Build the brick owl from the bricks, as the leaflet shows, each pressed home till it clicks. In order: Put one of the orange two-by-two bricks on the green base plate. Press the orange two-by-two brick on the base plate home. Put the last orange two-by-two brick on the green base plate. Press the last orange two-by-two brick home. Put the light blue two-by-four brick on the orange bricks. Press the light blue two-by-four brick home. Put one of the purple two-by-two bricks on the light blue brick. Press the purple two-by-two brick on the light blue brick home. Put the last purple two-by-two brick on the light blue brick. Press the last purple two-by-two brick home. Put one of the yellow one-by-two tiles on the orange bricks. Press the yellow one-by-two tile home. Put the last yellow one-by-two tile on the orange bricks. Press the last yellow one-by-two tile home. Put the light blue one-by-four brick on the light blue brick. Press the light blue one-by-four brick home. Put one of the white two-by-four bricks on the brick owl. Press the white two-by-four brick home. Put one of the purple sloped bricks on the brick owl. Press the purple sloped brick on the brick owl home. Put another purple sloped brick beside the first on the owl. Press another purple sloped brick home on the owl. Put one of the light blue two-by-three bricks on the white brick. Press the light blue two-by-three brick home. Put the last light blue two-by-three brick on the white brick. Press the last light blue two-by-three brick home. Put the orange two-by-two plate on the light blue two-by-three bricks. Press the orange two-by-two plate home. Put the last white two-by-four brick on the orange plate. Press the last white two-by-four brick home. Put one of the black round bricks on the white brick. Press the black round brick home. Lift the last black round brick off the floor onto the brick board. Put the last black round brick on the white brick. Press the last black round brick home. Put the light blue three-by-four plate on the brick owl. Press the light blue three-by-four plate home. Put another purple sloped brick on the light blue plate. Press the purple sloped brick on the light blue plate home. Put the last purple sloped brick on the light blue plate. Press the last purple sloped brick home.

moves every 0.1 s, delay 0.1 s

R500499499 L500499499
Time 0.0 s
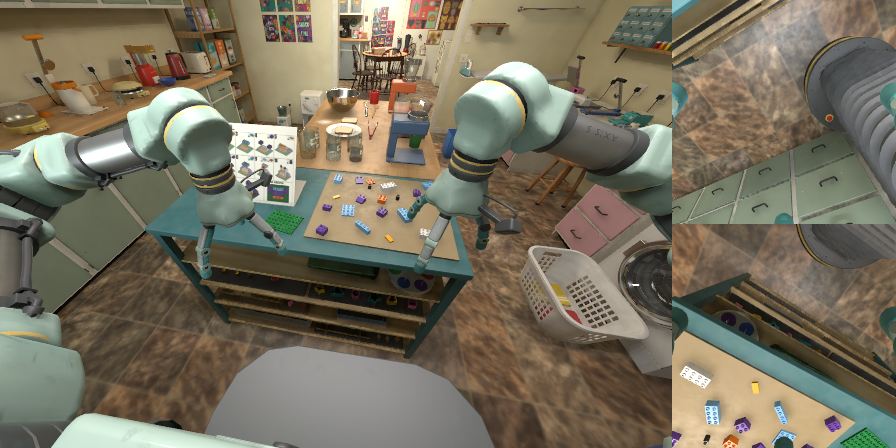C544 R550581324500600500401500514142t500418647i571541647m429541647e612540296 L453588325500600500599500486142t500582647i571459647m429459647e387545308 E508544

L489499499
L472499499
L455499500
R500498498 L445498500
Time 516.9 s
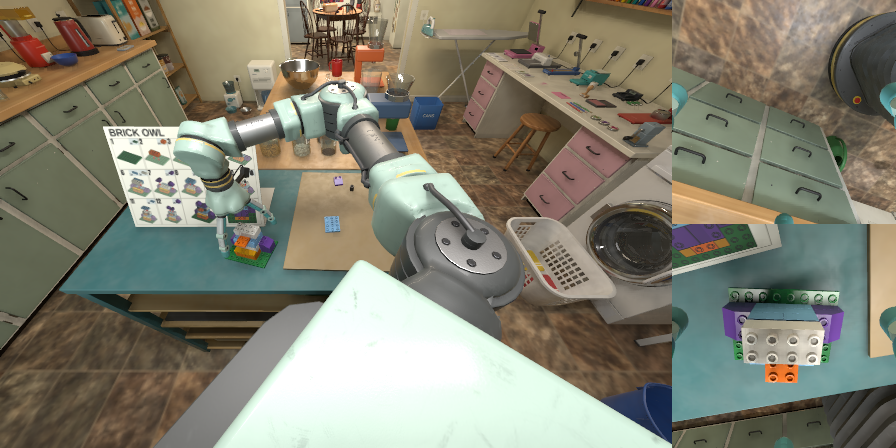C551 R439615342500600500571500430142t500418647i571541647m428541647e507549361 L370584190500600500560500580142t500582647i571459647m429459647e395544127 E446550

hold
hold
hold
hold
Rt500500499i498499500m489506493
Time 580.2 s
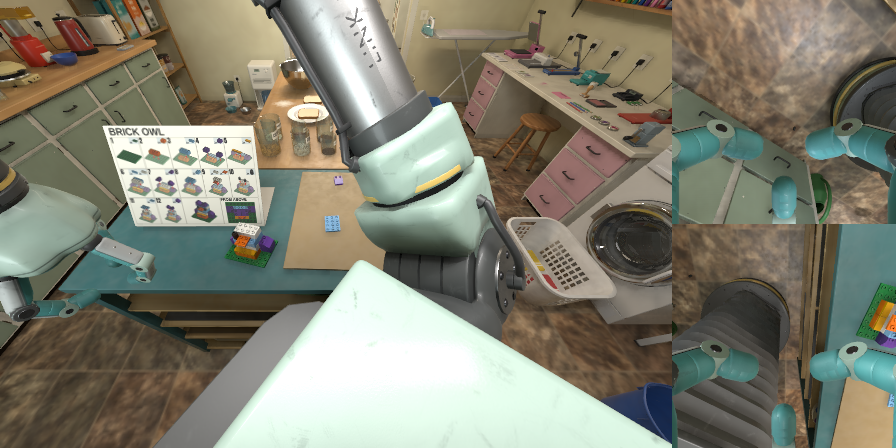C551 R428570280500600500550499587040t500472633i524514633m475514633e485479307 L359647207500600499540501591034t500525633i521488632m479488632e385566145 E446550

Re503481456
hold
hold
hold
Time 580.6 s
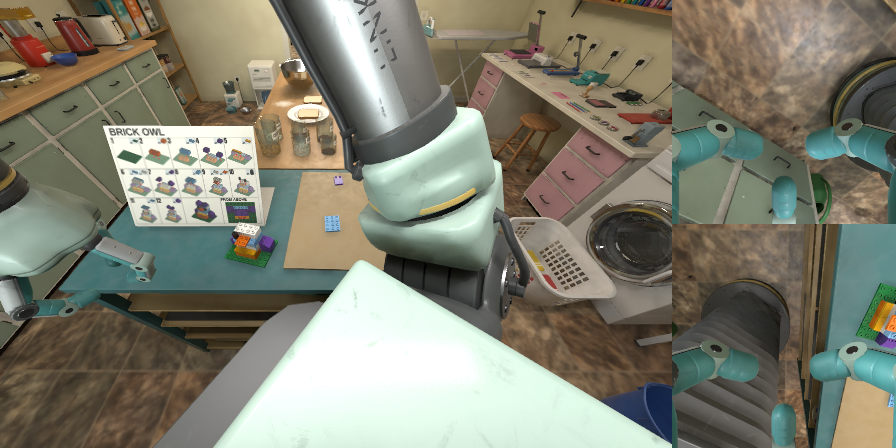C551 R427569281500600500550500586040t500472633i524514633m475514633e486474296 L359647207500600500540501591034t500525633i521488632m479488632e385566146 E446550

hold
hold
hold
hold
L502499500501500500500
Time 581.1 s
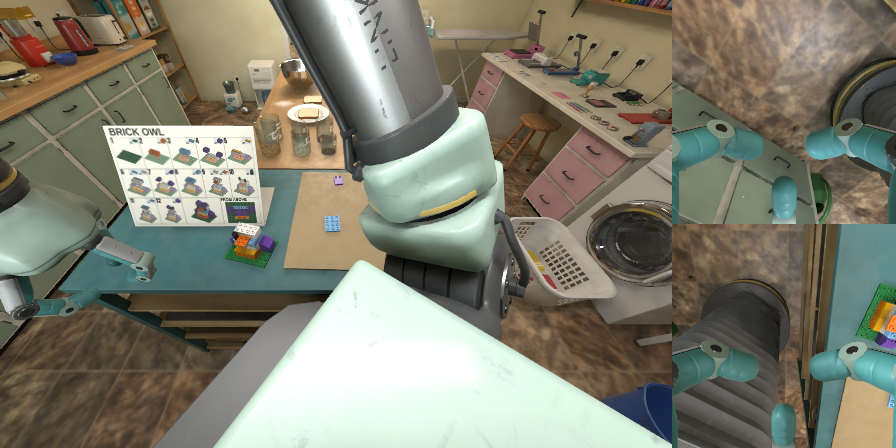C551 R427569281500600500550500586040t500472633i524514633m475514633e486473295 L359647207500600499540501591034t500525633i521488632m479488632e385566145 E446550

L501500502
L500503505502501500500
L498507509502502501500e499511507
L497511513503502501500
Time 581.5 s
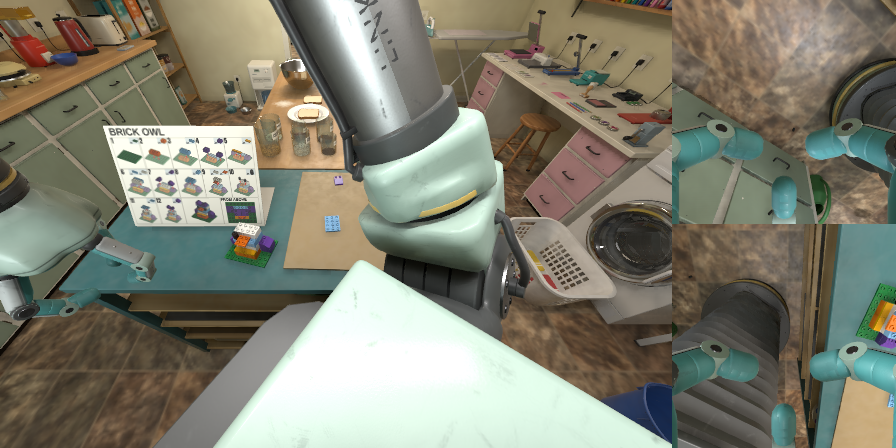C551 R427569281500600500550500586040t500472633i524514633m475514633e486473296 L358648208500600501541499591034t500525633i521488632m479488632e385566146 E446550

L496516516504503502500e499520510
L495520520505503502500
L496525523507504502500e501528513
L496529525508504503500e504532514
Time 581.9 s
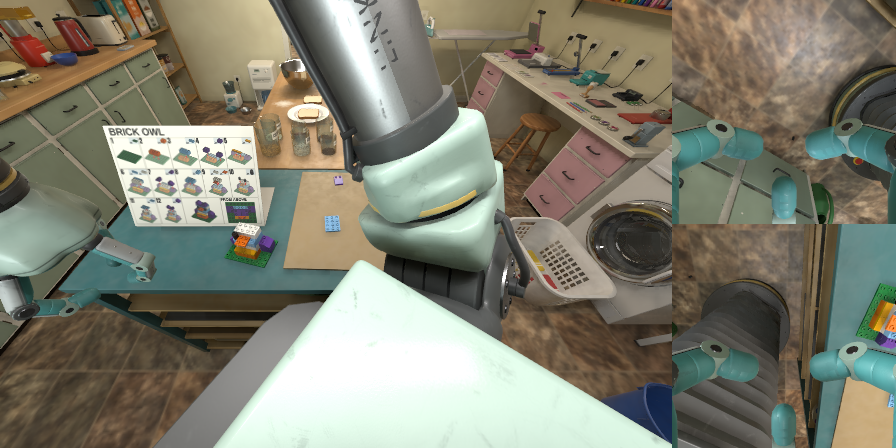C551 R427570281500600500550500586040t500472633i524514633m475514633e486474296 L357654213499600505544496590034t500525633i521488632m479488632e384573149 E446550

L498534525508504503500e507537514
L500540525509503502500e509541514
L503545523509502502500e513545514
L506550521510501502500e517548513
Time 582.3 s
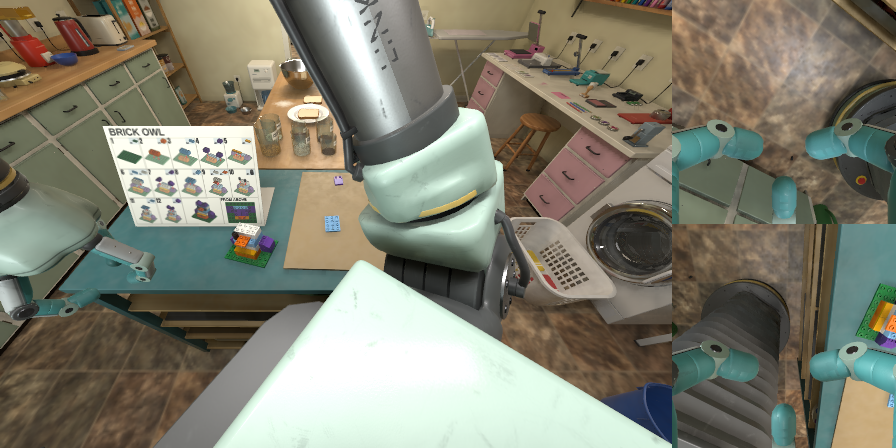C551 R427570281500600500550500586040t500472633i524514633m475514633e486474296 L356665221497599514547489587034t500525633i521488632m479488632e387585153 E446550

L509554517510500502500e523551511
L513560511509498501500e528553509
L518564503509496501500e534554507
L523568494507495501500e540554504
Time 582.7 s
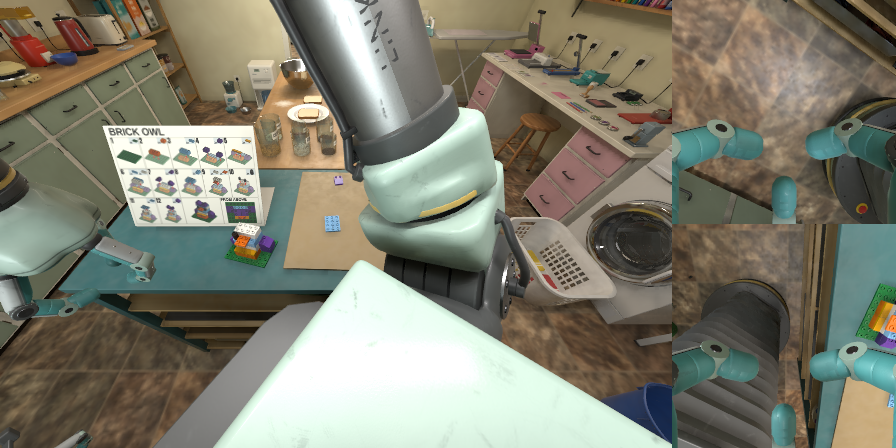C551 R427569281500600500550500586040t500472633i524514633m475514633e486474295 L358682227496597524547481586034t500525633i521488632m479488632e395601156 E446550

L529571485506493500500e546552500
L536575474504492500500e551551498
L543576464502490499500e556548495
L550576453500490499500e560543492
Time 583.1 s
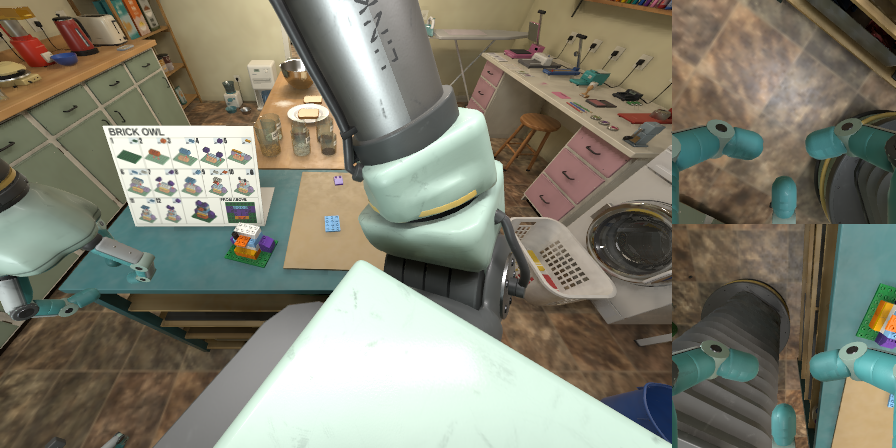C551 R427570281500600500550500586040t500472633i524514633m475514633e486474295 L367705222495595530541475588034t500525633i521488632m479488632e410616155 E446550

L557574443498489499500e563538490
L564571433496489498500e565532488
L570567426494488498500e566527487
L576561421492489497500e566521486
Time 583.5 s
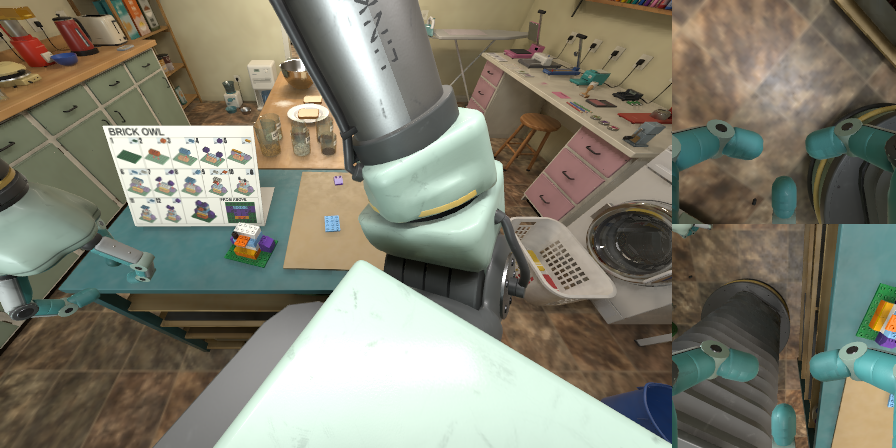C551 R427569281500600500550500586040t500472633i524514633m475514633e486473296 L383729205494596527530476592034t500525633i521488632m479488632e429627151 E446550

L580554418491489497500e565516486
L582545417490490497500e562511485
L583537418490491497500e558506486
L581529421489492496500
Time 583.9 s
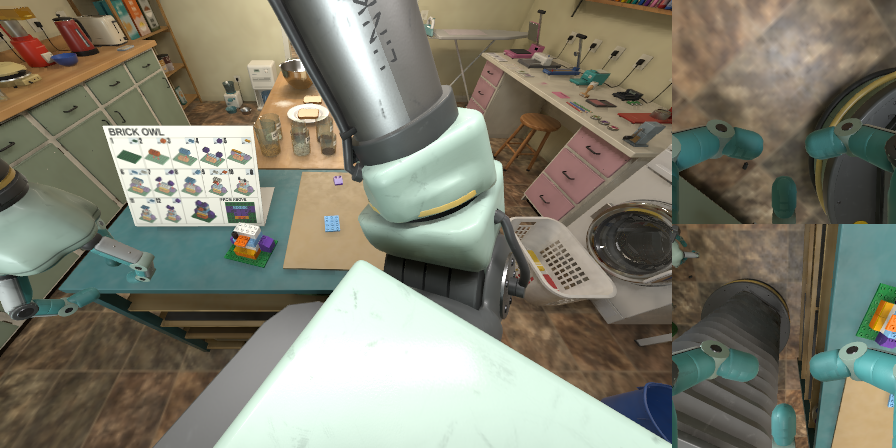C551 R427569281500600500550500586040t500472633i524514633m475514633e486474296 L407746179495598518518483597034t500525633i521488632m479488632e449632146 E446550

L578522427489493496500e548500489
L571515435490494496500
L563510444491495497500e538498492
L552506453493496497500
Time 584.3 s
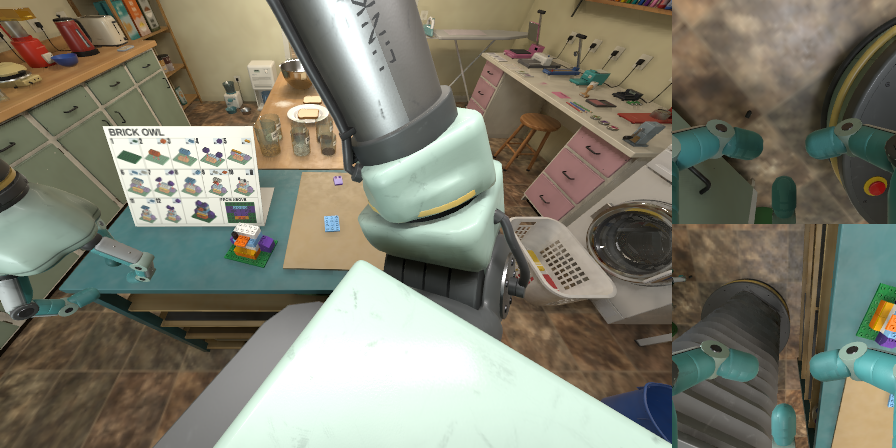C551 R427570281500600500550500586040t500472633i524514633m475514633e485474296 L431754156498600507510493599034t500525633i521488632m479488632e462631143 E446550

L541503464494497498500
L528501476
L517500487
Le506500501
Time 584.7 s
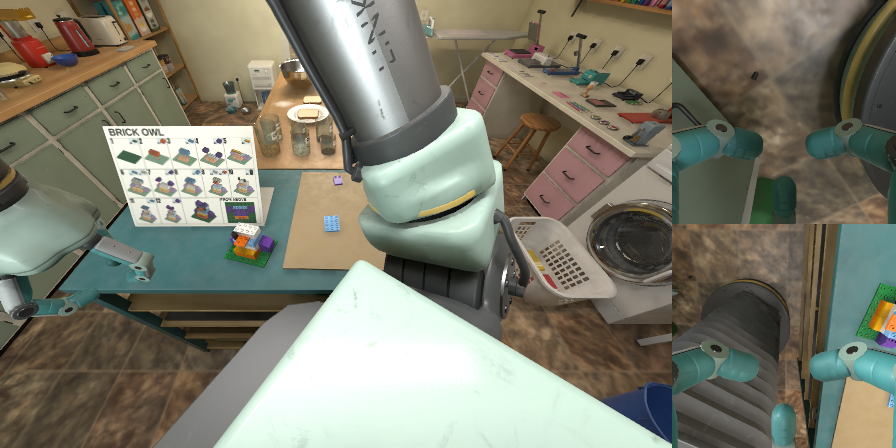C551 R427569281500600500550500586040t500472633i524514633m475514633e485474296 L443755144500600501507499600034t500525633i521488632m479488632e468630141 E446550

L503499498
hold
hold
hold
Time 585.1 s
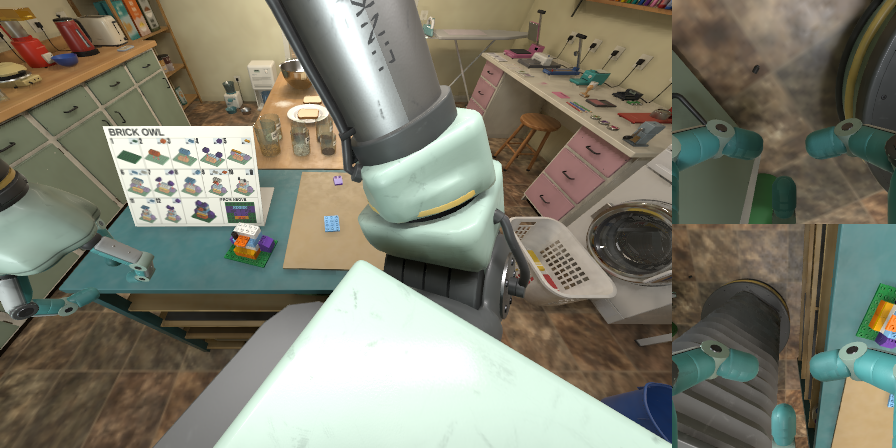C551 R427569281500600500550500586040t500472633i524514633m475514633e485474296 L444755143500600500507500600034t500525633i521488632m479488632e469630141 E446550

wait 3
L500499500
hold
hold
L500499500
hold
hold
B501502502
B507510510
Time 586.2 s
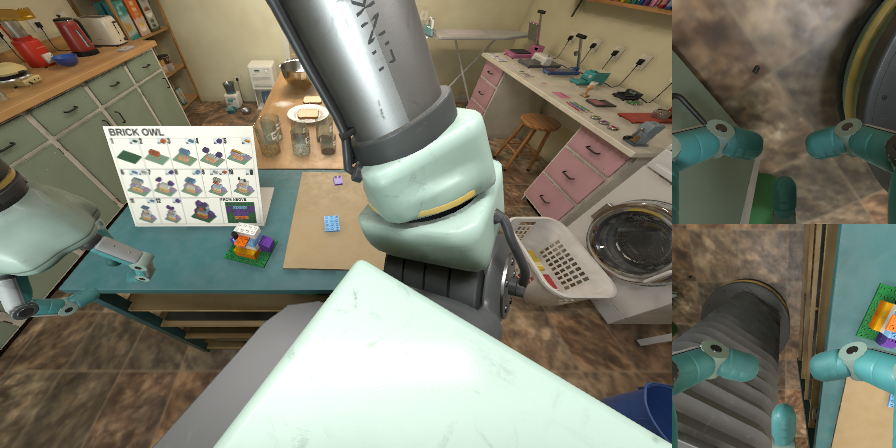C551 R427569281500600500550500587040t500472633i524514633m475514633e485474296 L444755143500600500507500600034t500525633i521488632m479488632e469630141 E446550

L500499500 B516523522
B524534533
B528540539
B527539537
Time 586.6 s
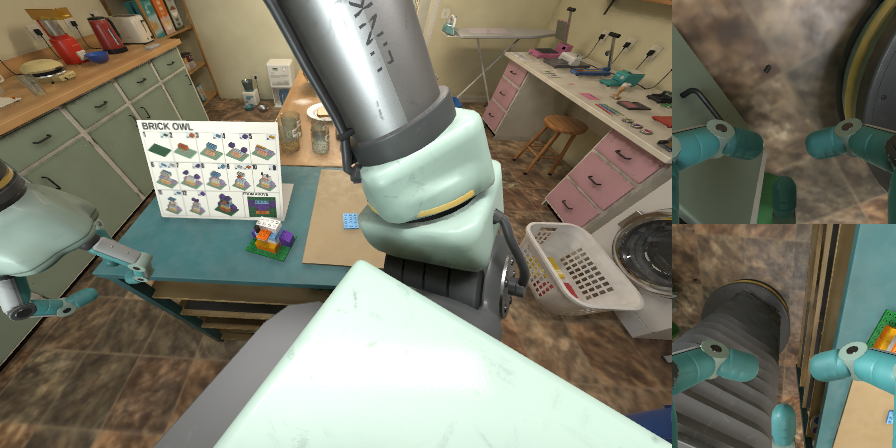C550 R417571280500600500546500589040t500472633i524514633m475514633e474475297 L440756143500600500502500600034t500525633i521488632m479488632e465632142 E446550

B522530529
B512516516
hold
hold
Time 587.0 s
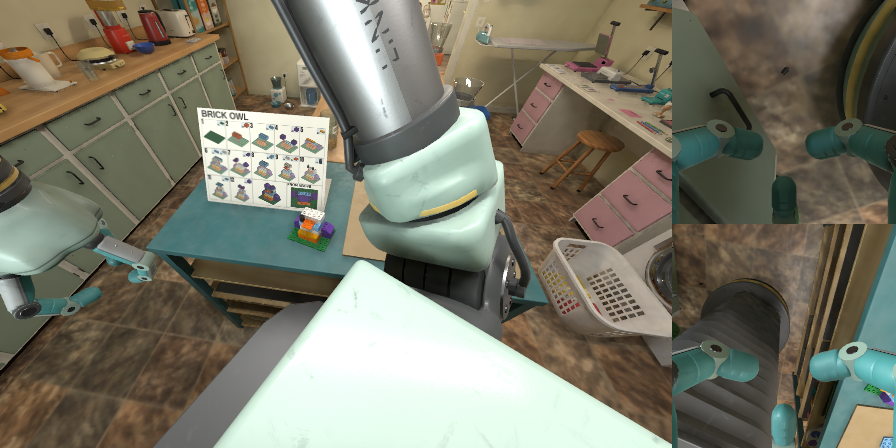C550 R428572284501600501549499587040t500472633i524514633m475514633e489475301 L448758147500600501506499600034t500525633i521488632m479488632e474633146 E446550

hold
hold
hold
hold
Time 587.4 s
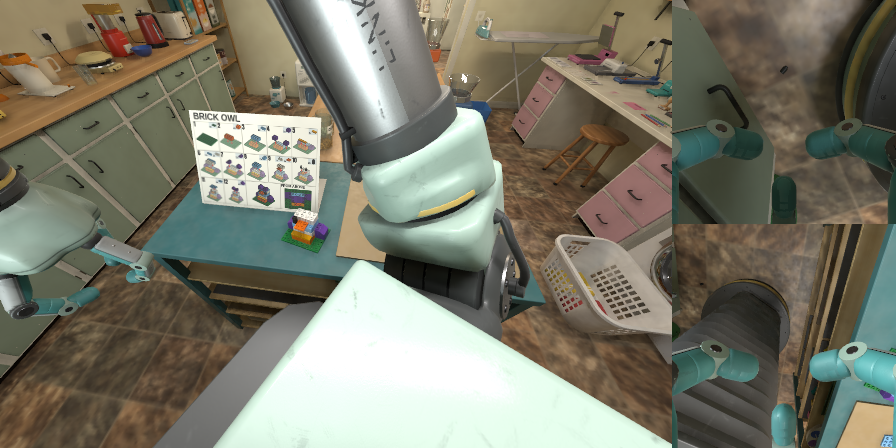C550 R423571284500600500549500587040t500472633i524514633m475514633e481476299 L442757146500600500505500600034t500525633i521488632m479488632e467632145 E446550

hold
hold
hold
hold
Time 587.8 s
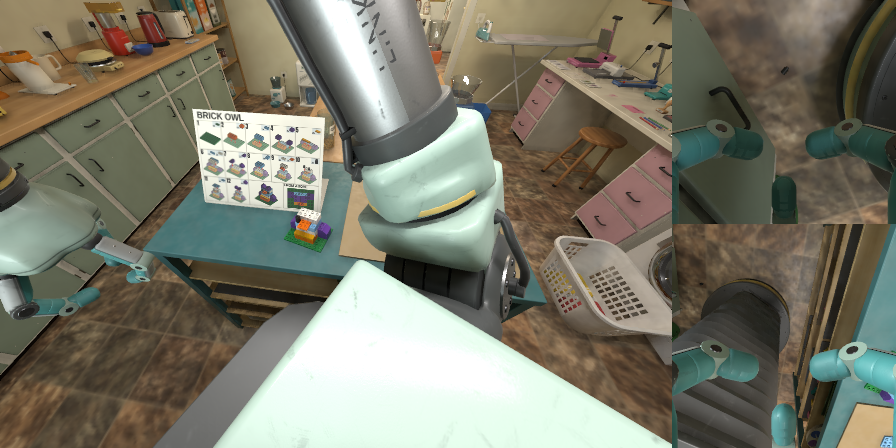C550 R427570286500600500549500587040t500472633i524514633m475514633e485474302 L445756149500600500506500600034t500525633i521488632m479488632e470631147 E446550

hold
hold
hold
L501499500
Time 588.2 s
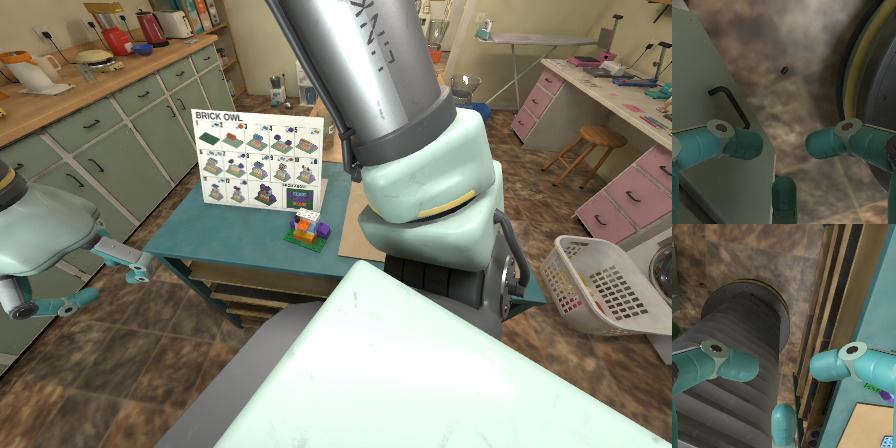C550 R426569285500600500549500587040t500472633i524514633m475514633e485473300 L445755147500600500506500600034t500525633i521488632m479488632e470630146 E446550

R503501501 L501501500
R503505501e499507500 L501505500e500506500
R502510501e499512500 L501510501e500511500
R501515500e499518500 L501515500e501517498
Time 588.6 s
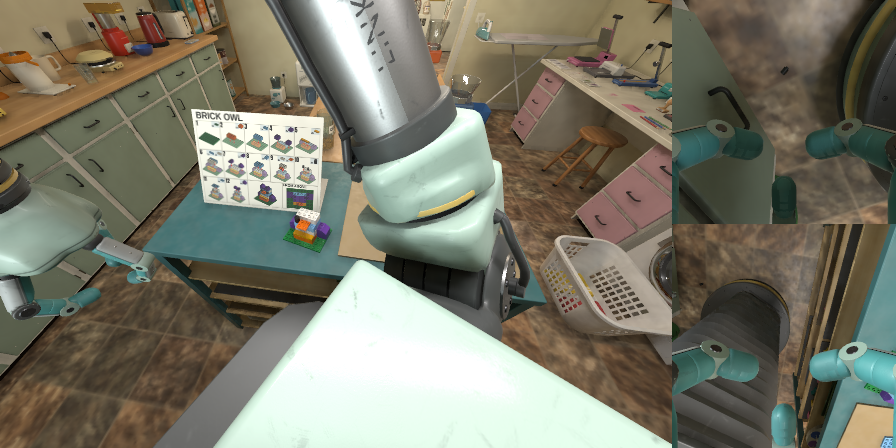C550 R427570285500600500549500587040t500472633i524514633m475514633e485474300 L445756147500600500506500600034t500525633i521488632m479488632e469631146 E446550

R501519500e500522500 L501519500e501521498
R501524500e499526500 L501524499e500525500
R502528500e498529500 L500529500e498529503
R502533500e497531501 L500533500e495533506
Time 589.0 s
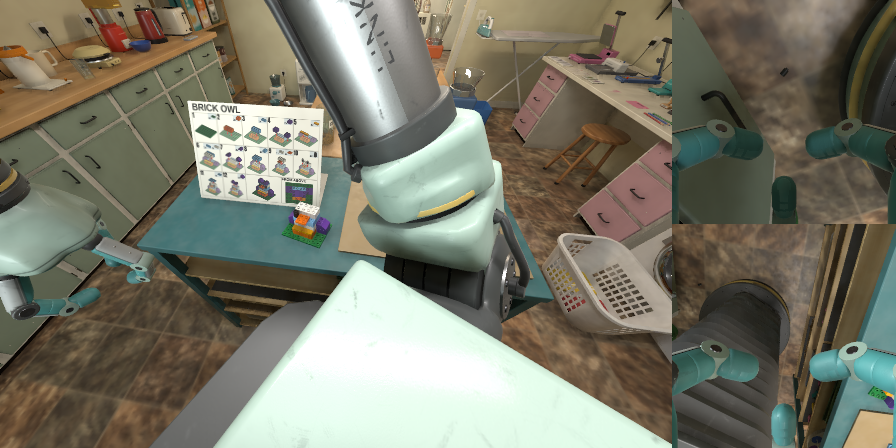C550 R427573286500600500549500587040t500472633i524514633m475514633e485477301 L446759148500600500506500600034t500525633i521488632m479488632e470634147 E446550

R502532500e497531501 L500532501e495532505
R502531500e497530500 L501531500e496531504
R502528500e499529500 L501528500e498529502
R502526500e500528500 L500526500e500528500
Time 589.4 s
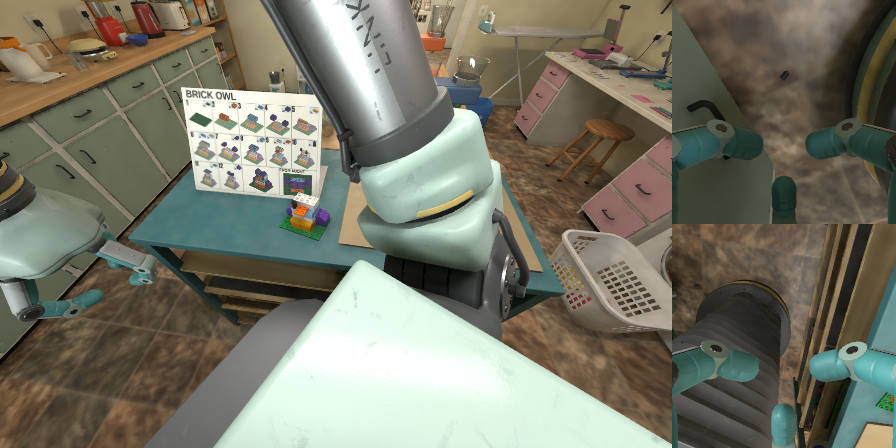C550 R421574280500600500550500587040t500472633i524514633m475514633e479477295 L439760142500600500507500600034t500525633i521488632m479488632e462635143 E446550

R502526500e500528500 L501526500e500528499
R501526500e499529500 L501527500e500528500
R501528501e499529500 L501528500e499529501
R501527501e499529500 L500527500e500529500
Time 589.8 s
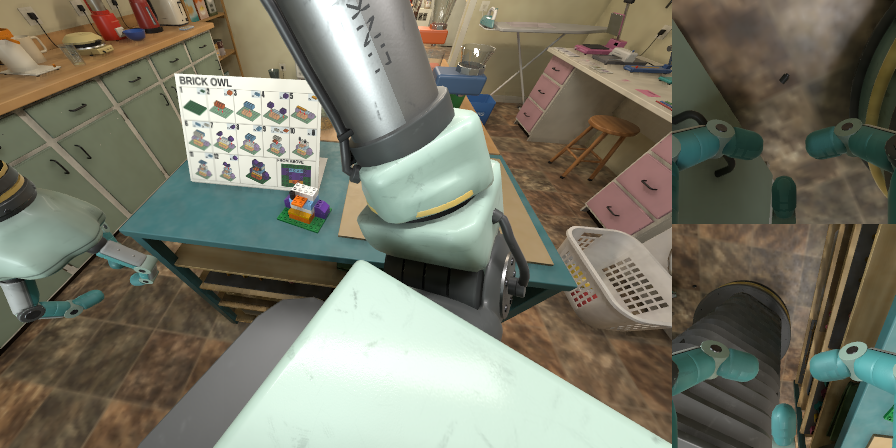C550 R425574284500600500550500587040t500472633i524514633m475514633e482477299 L443760146500600500506500600034t500525633i521488632m479488632e466635147 E446550

R501528501e499529500 L500528500e499529501
R502527500e499529500 L500527500e500528499
R502526500e500529500 L500526500e501528499
R502527500e499529500 L500527500e500529500
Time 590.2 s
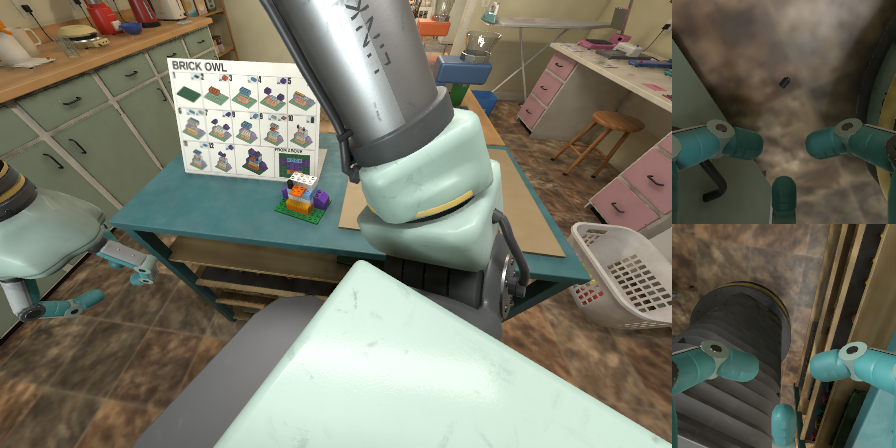C550 R429574287500600500549500587040t500472633i524514633m475514633e486477303 L448760149500600500505500600034t500525633i521488632m479488632e471634150 E446550

R501527500e499529501 L501527500e500528500
R501527500e499529500 L501527500e499528500
R501527500e499529500 L500526500e500528499
R502528500e499529500 L500527500e499529500
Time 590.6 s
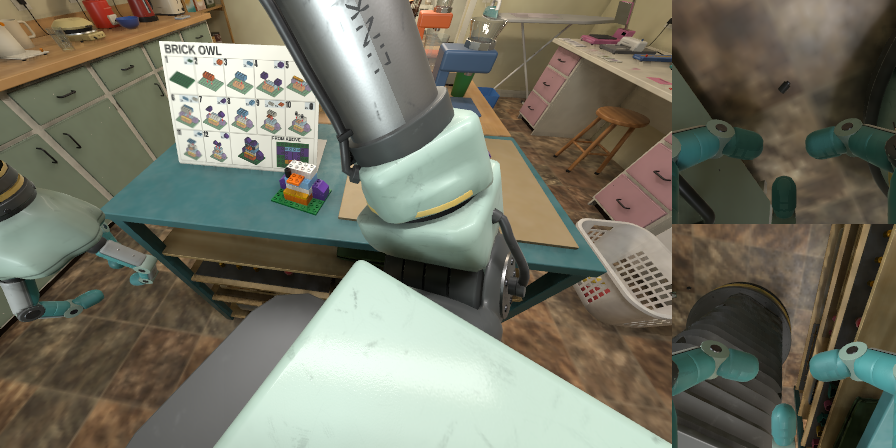C550 R425575285500600500550500587040t500472633i524514633m475514633e483479300 L443761147500600500507500600034t500525633i521488632m479488632e466636147 E446550

R502527500e499529500 L500527500e500529500
R502527500e500529500 L500527500e500528500
R501527500e499529500 L500528500e500529500
R501528500e499530500 L501528500e499530500
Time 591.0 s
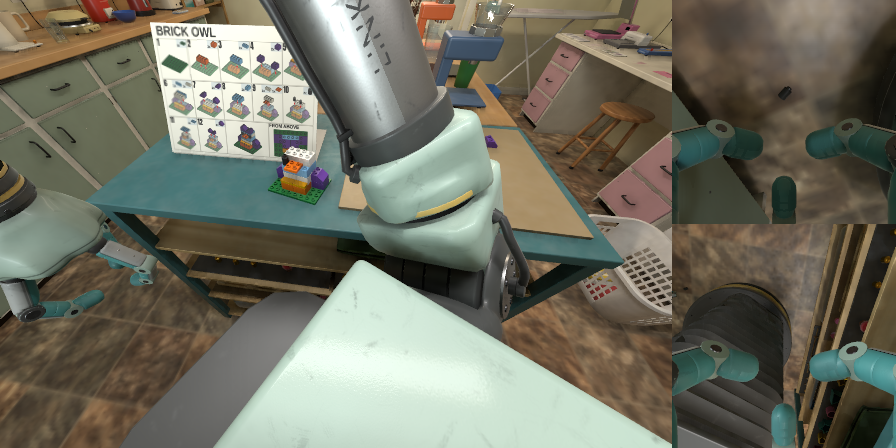C550 R427574285500600500549500587040t500472633i524514633m475514633e485477301 L446759148500600500506500600034t500525633i521488632m479488632e469634148 E446550

R501529500e499530500 L501529500e499530501
R501529501e499530500 L500528500e499530501
R502528501e499530500 L500528500e499529501
R502527501e500529500 L500527500e500529500
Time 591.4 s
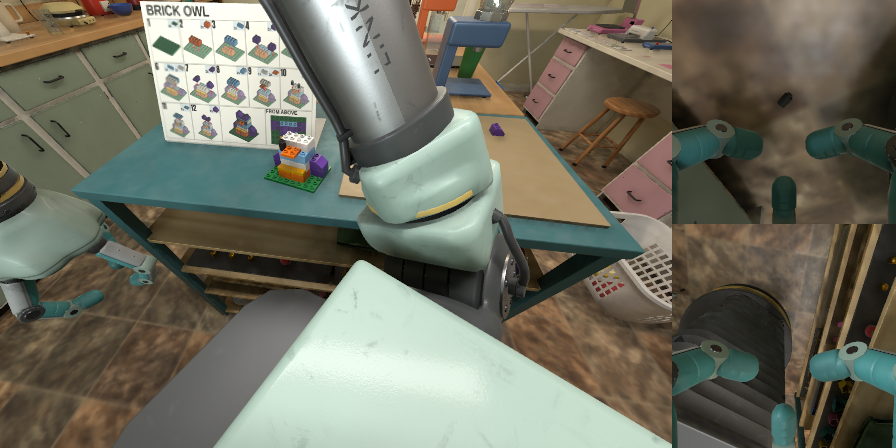C550 R426571286500600500551500586040t500472633i524514633m475514633e483474301 L442757148500600500507500600034t500525633i521488632m479488632e465631148 E446550

R502527500e500529500 L501528500e500529500
R501527500e500530500 L500527500e500529499
R501528500e499530500 L501528500e500529500
R501527500e499530500 L500527500e500529499
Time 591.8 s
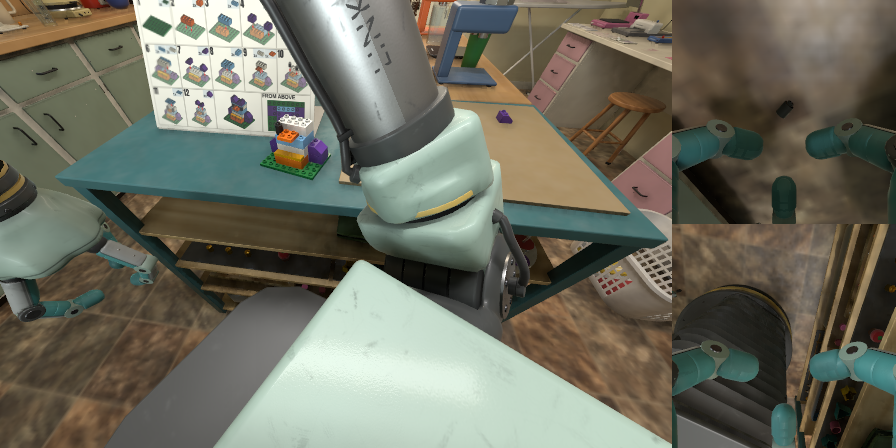C550 R426571286500600500549500587040t500472633i524514633m475514633e483474302 L445757149500600500505500600034t500525633i521488632m479488632e468631149 E446550

R501528500e499530501 L500528500e500529500
R501527500e500530500 L500527500e501529499
R501524500e501529500 L500524500e504527496
R501520500e502526499 L500520500e506524493
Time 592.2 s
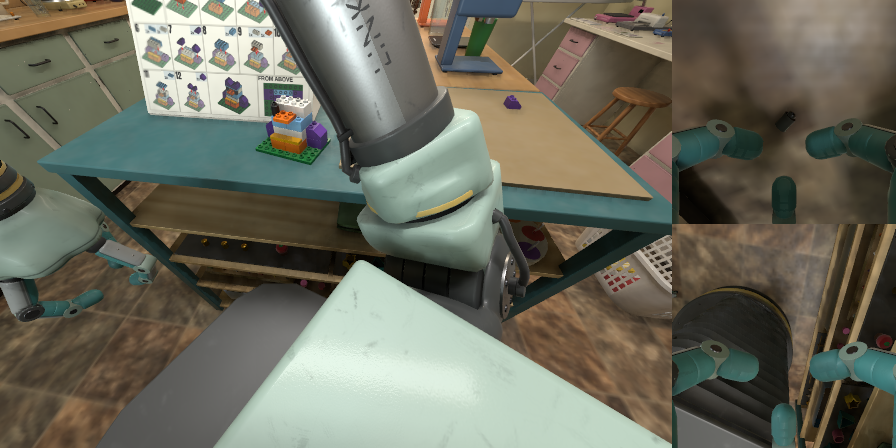C550 R422572282500600500549500587040t500472633i524514633m475514633e480475298 L442758145500600500505500600034t500525633i521488632m479488632e465633145 E446550

R501515500e502520500 L500515500e505518494
R501510500 L500510500
hold
hold
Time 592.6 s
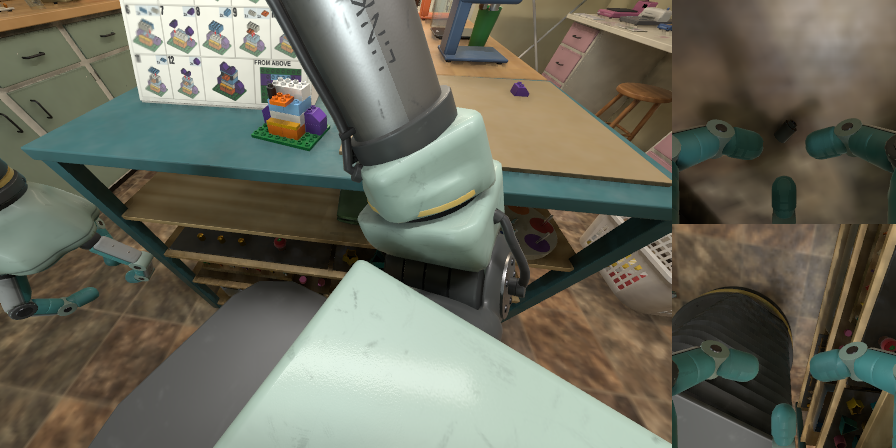C550 R426571284500600500549500587040t500472633i524514633m475514633e484475300 L445757146500600500506500600034t500525633i521488632m479488632e469632145 E446550

hold
hold
hold
L505501498500505500500
L508502497500509500500
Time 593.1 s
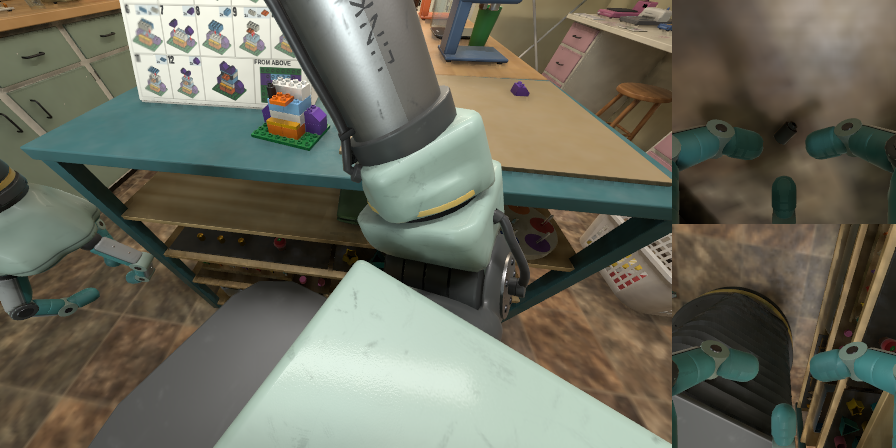C550 R426571284500600500549500587040t500472633i524514633m475514633e484475300 L445757147500600500506500600034t500525633i521488632m479488632e469632145 E446550

L511504495499513500500
L512504495500514500500
L509503496500511500500
hold
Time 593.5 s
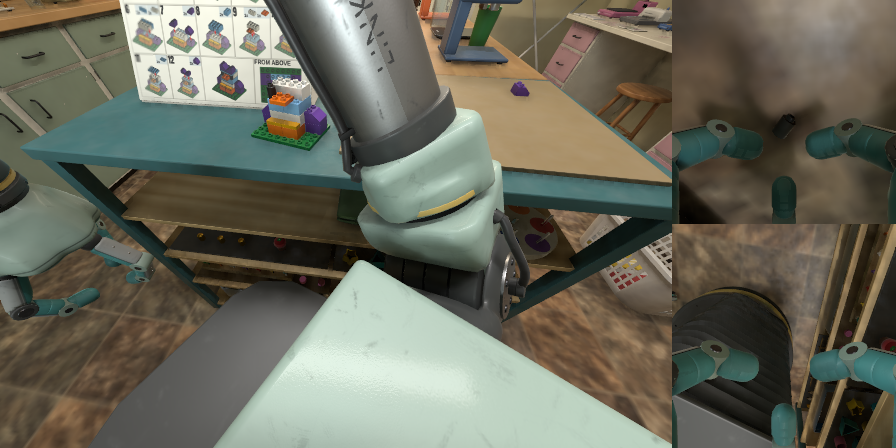C550 R426571284500600500549500587040t500472633i524514633m475514633e484475300 L448758145500600500519500598034t500525633i521488632m479488632e468632145 E446550

hold
hold
hold
R502500500
R502505500e500507500 L500504500e502506499
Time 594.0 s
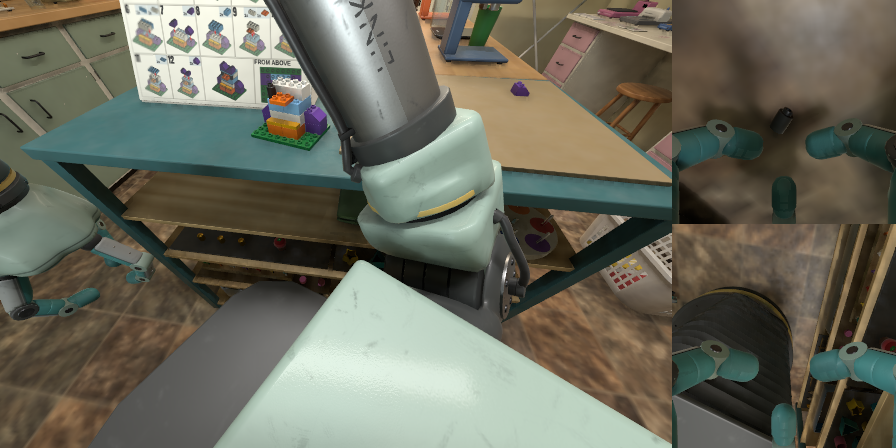C550 R426571284500600500549500587040t500472633i524514633m475514633e484475300 L449758145500600500523500597034t500525633i521488632m479488632e468632145 E446550

R502513500e500515500 L500512500e502514499
R501521501e500523500 L500521500e501523500
R501525501e500527500 L500525500e500527500
R501523501e500526500 L500524500e501525499
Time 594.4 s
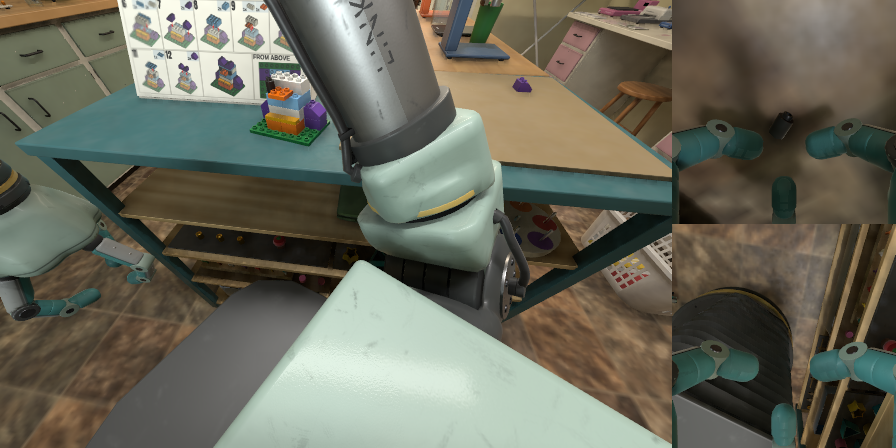C550 R427573284500600500549500587040t500472633i524514633m475514633e485478300 L450760145500600500522500598034t500525633i521488632m479488632e470635146 E446550

R501515500 L500516500
R501507500
hold
hold
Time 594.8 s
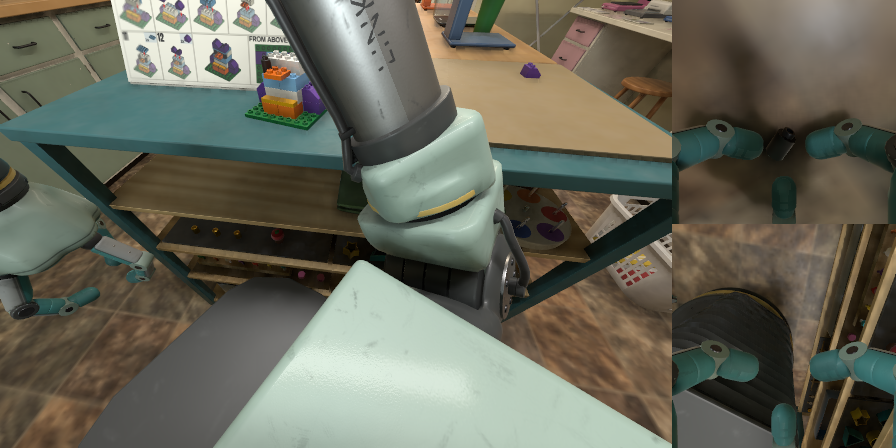C550 R425571285500600500549500587040t500472633i524514633m475514633e483475301 L448758146500600500522500597034t500525633i521488632m479488632e468632147 E446550

hold
L501502500
L502504500
L502507500
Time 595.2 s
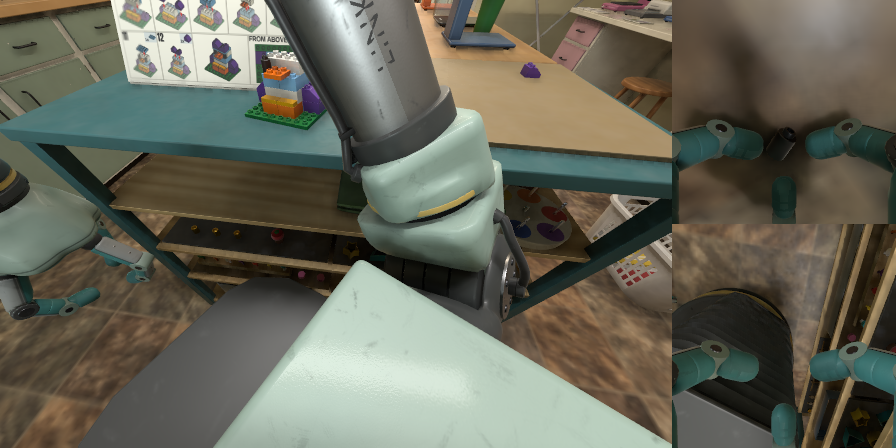C550 R425571285500600500549500587040t500472633i524514633m475514633e483475301 L448759146500600500522500597034t500525633i521488632m479488632e467632148 E446550

L501507500
L500507500
L500506500
L500505500
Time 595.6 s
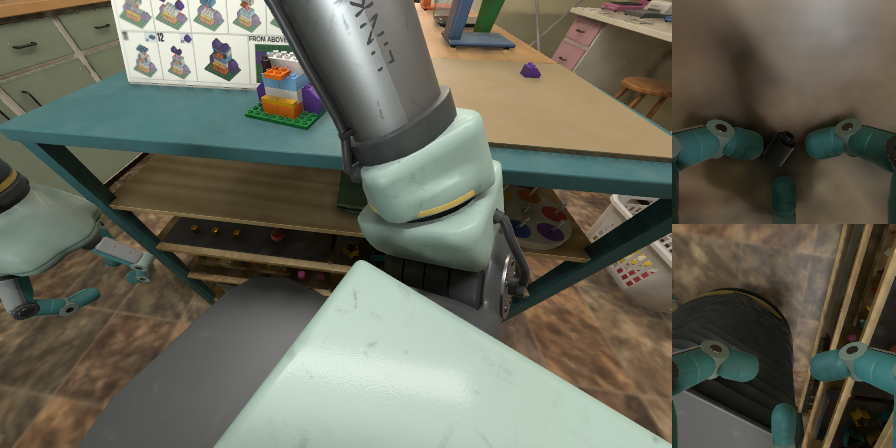C550 R425571285500600500549500587040t500472633i524514633m475514633e483475301 L448761146500600500522500597034t500525633i521488632m479488632e464634151 E446550

L500503500
hold
L500500500
hold
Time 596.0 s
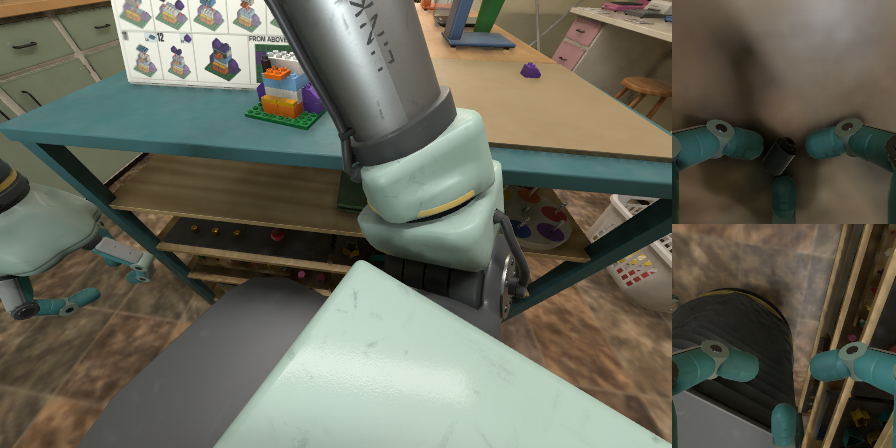C550 R425571285500600500549500587040t500472633i524514633m475514633e483475301 L448762146500600500522500597034t500525633i521488632m479488632e463635153 E446550

hold
hold
hold
L500500500
hold
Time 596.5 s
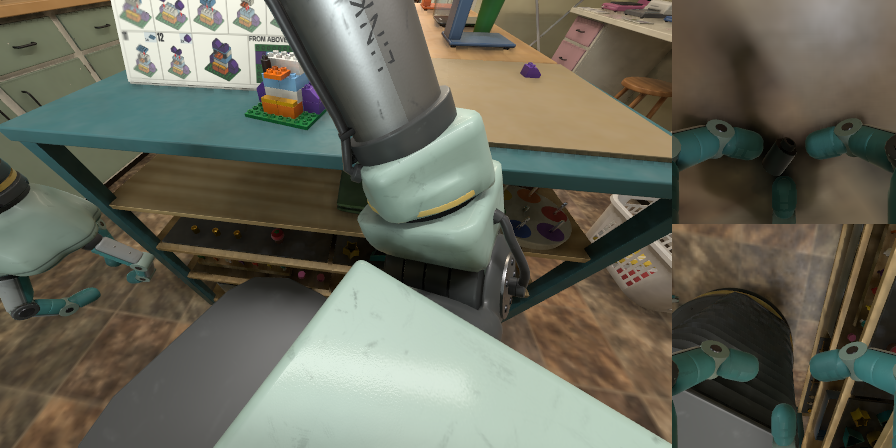C550 R425571285500600500549500587040t500472633i524514633m475514633e483475301 L449763146500600500522500597034t500525633i521488632m479488632e463635154 E446550

hold
hold
hold
Li501499501m499499501
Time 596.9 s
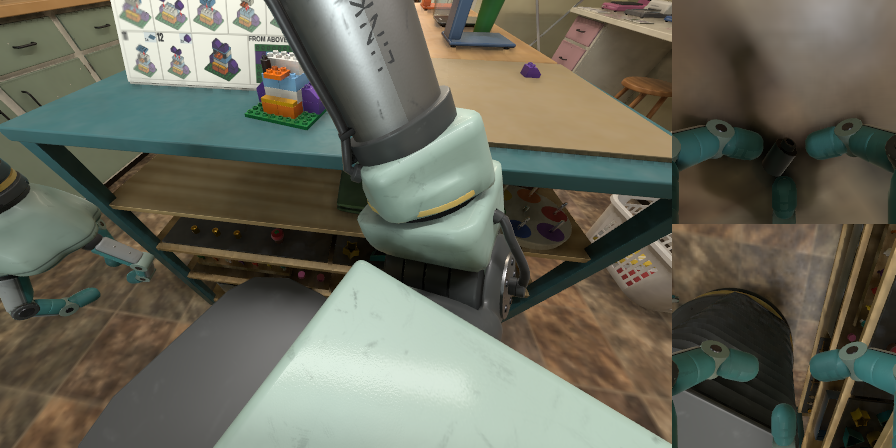C550 R425571285500600500549500587040t500472633i524514633m475514633e483475301 L448763146500600500522500597034t500525632i521488632m479488632e462635154 E446550

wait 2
Lt500495501i496502501m504502501
Lt500495500
hold
Lt500496500i495502500m505502500
Li495502500m505502500
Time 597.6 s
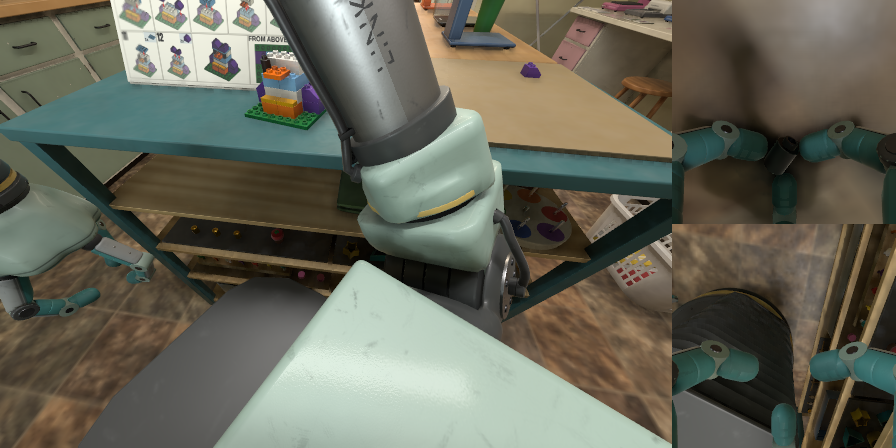C550 R425571285500600500549500587040t500472633i524514633m475514633e483475301 L448763146500600500522500597025t500520633i518490632m482490633e462635154 E446550

Lt500497500
L500500501t500497500i496502500m504503500
Lt500496500i496503500m504503500
Lt500501500i501500500m504503500
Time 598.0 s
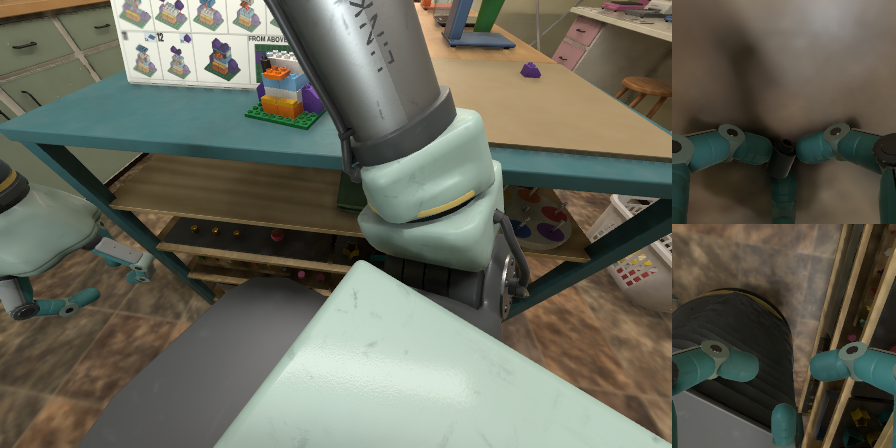C550 R425571285500600500549500587040t500472633i524514633m475514633e483475301 L448763146500600500522500597018t500517633i515491633m486492633e462635154 E446550

Lt500500499i499501499m501500499
Lt500498498i496503497m503501497
L500498501t500497499m502501498
L500496501m503502498
